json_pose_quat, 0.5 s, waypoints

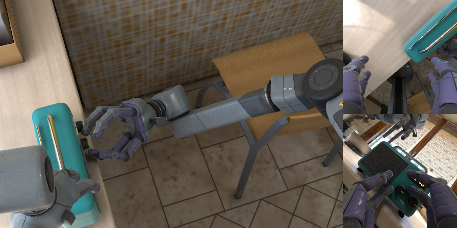R 689 -217 968, 33 86 38, 51 -51 69, 33, tips 22 -26 176, 22 26 176, -22 27 176, -22 -26 176. L 621 -3 1125, 0 0 -100, 0 -100 0, 151, tips 22 88 176, 22 -88 176, -22 -88 176, -22 88 176. Camera 388 82 1961, 16 -40 -90, -89 -44 4
{"right": {"position": [0.689, -0.217, 0.968], "rotation": [0.144, -0.288, -0.475, -0.819], "gripper": 0.033, "thumb": [0.022, -0.026, 0.176], "index": [0.022, 0.026, 0.176], "middle": [-0.022, 0.027, 0.176], "ring": [-0.022, -0.026, 0.176]}, "left": {"position": [0.621, -0.003, 1.125], "rotation": [0.000, -1.000, -0.001, 0.000], "gripper": 0.151, "thumb": [0.022, 0.088, 0.176], "index": [0.022, -0.088, 0.176], "middle": [-0.022, -0.088, 0.176], "ring": [-0.022, 0.088, 0.176]}}

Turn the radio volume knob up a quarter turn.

{"right": {"position": [0.669, -0.239, 0.971], "gripper": 0.069, "thumb": [0.022, -0.047, 0.176], "index": [0.022, 0.047, 0.176], "middle": [-0.022, 0.047, 0.176], "ring": [-0.022, -0.048, 0.176]}, "left": {"position": [0.620, -0.003, 1.126]}}
